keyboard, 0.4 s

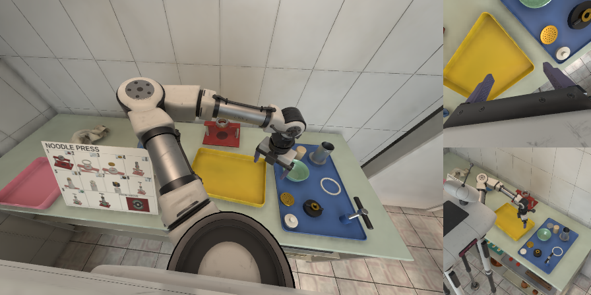R 183 487 304, 0 100 0, 75 0 -66, 104. Base. Camera 1473, 0 77 64, 100 0 0

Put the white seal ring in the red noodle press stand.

> d105 f35 e8
